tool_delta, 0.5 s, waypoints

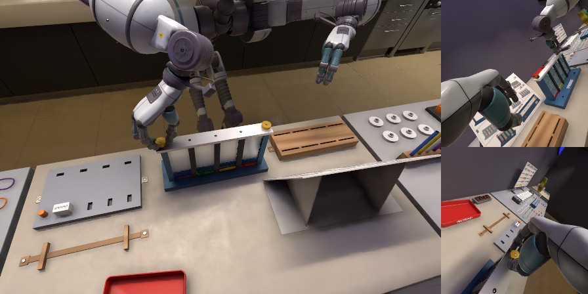R -156 472 404, -1 100 -2, -90 -2 -43, 20, tips 22 37 153, 30 78 154, 6 78 154. L 350 426 652, -17 89 -42, 34 45 83, 31, tips 21 -32 153, 30 -83 155, 6 -84 155. Camera 669, 2 78 63, 100 -2 0

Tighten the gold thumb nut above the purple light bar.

R500501500498497580486t501512496i500490497m500496499 L500500500500500500500t500500500i500500500m500500500
